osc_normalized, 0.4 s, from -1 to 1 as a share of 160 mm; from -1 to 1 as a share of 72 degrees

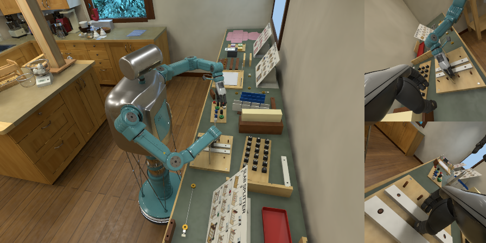R 427 47 898, -2 2 -100, -1 100 2, 35, tips 15 21 125, 21 71 126, 4 71 125. L 448 223 1101, 0 0 -100, -51 86 0, 39, tips 15 -20 125, 21 -73 126, 4 -73 125. Base. Camera 563 -919 1893, -25 73 -63, 96 25 -9

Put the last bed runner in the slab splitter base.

[0.004, -0.003, 0.347, 0.000, 0.000, 0.000, 0.28, -0.003, 0.006, 0.000, 0.000, 0.000, 0.000, 0.000, 0.000, 0.000, 0.000, 0.000, 0.000, 0.000, 0.000, 0.000, 0.19, 0.000, 0.000, 0.000, 0.000, 0.000, 0.000, 0.000, 0.000, 0.000, 0.000, 0.000, 0.000]
